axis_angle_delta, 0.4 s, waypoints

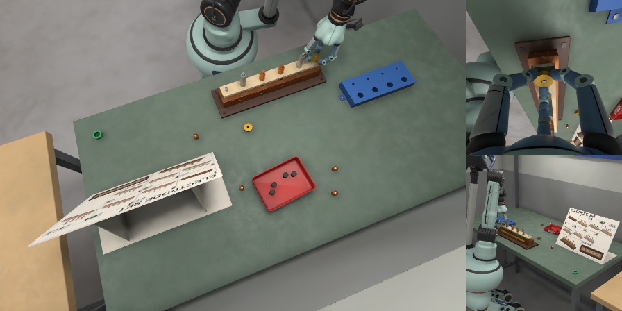R 208 286 91, 1 -10 -99, 89 -45 6, 24, tips 0 -20 146, 17 10 146, -18 10 147. Base. Camera 716 -91 760, -30 4 -95, 19 98 -2

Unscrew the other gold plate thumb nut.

position: 0.1 -0.1 0.1; rotation: -0.01 0.10 1.00 54.9; gripper: 0.9; thumb: 0.0 1.4 -0.6; index: -1.5 -1.0 -0.8; middle: 1.8 -0.9 -1.0
base: 0.0 0.0 0.0
